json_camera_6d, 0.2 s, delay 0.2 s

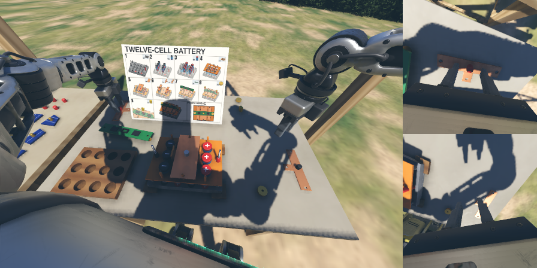R 248 -14 402, 0 64 77, 84 -42 35, 34. L -405 -137 660, 1 63 77, -2 -77 63, 50. Base. Head 16 50. Camera 447, 0 -64 -77
{"right": {"position": [0.248, -0.014, 0.402], "rotation": [-0.543, -0.648, 0.535, 0.840, -0.417, 0.347], "gripper": 0.034}, "left": {"position": [-0.405, -0.137, 0.660], "rotation": [-1.000, 0.023, -0.012, -0.025, -0.774, 0.633], "gripper": 0.050}, "base": [0.000, 0.000, 0.000], "head": [0.288, 0.879]}

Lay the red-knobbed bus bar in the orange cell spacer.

{"right": {"position": [0.248, -0.014, 0.402], "rotation": [-0.543, -0.648, 0.535, 0.840, -0.417, 0.347], "gripper": 0.034}, "left": {"position": [-0.405, -0.132, 0.665], "rotation": [-1.000, 0.017, -0.019, -0.025, -0.773, 0.633], "gripper": 0.050}, "base": [0.000, 0.000, 0.000], "head": [0.287, 0.878]}
